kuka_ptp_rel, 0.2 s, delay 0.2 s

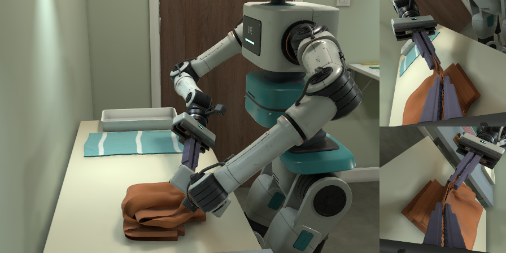R joints 56 10 -93 103 -152 37 -17, 362 232 840, 23 81 -54, 73 22 65, 5. L joints 65 78 -102 78 -17 76 -164, 364 324 842, -1 -92 -40, -78 26 -58, 5. Torso joints 344. Base. Camera 512 1385 1344, -13 -94 -30, -99 13 0

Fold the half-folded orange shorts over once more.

R: PTP_REL {A1 -0.92, A2 0.04, A3 -0.51, A4 -0.54, A5 -1.53, A6 -0.97, A7 -0.56}
R: GRIP(2.1)
L: PTP_REL {A1 -0.83, A2 -0.12, A3 -0.04, A4 -0.07, A5 0.11, A6 -0.65, A7 -1.86}
L: GRIP(0.0)
